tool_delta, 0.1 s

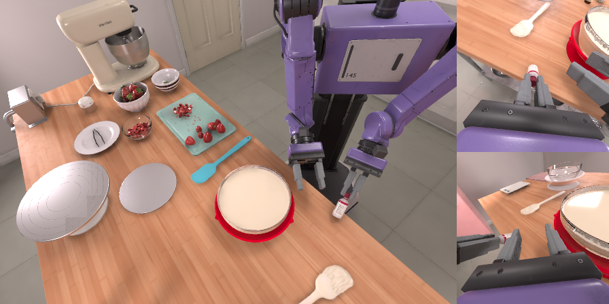R 175 608 349, 2 31 -95, -100 0 -2, 50. L 280 631 330, -45 64 -62, -81 0 58, 13. Camera 1593, -8 78 62, 100 10 0

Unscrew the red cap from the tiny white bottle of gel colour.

R500500500 L508502498500485500487
